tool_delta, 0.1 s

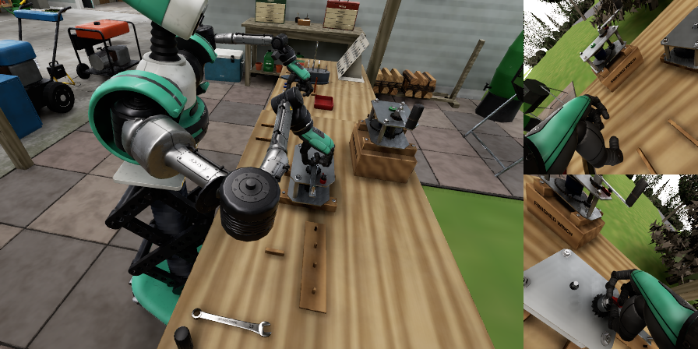R 182 456 628, 0 100 0, 100 0 -10, 0, tips 7 36 107, 27 56 107, 6 44 75, -10 42 67, -21 41 60. L 176 424 1075, 0 100 0, -93 0 36, 21, tips 17 -22 107, 17 -72 108, 6 -44 74, -10 -40 66, -22 -39 59. Base. Camera 1447, 3 62 78, 100 -5 0

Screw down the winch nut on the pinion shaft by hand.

R500500500500500500501t505502499i499498499m500500500r500500499l500500500 L500500500500500500499t500500500i500501500m500500500r500500500l500500499 B500500500
